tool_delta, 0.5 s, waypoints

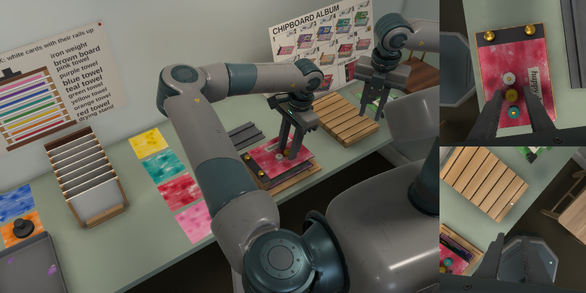R 373 800 846, 0 100 0, 88 0 -48, 32. L 139 893 802, -13 99 -8, -51 0 86, 39. Camera 966, -5 73 68, 100 7 0

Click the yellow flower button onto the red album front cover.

R500500500 L518497457500500500545
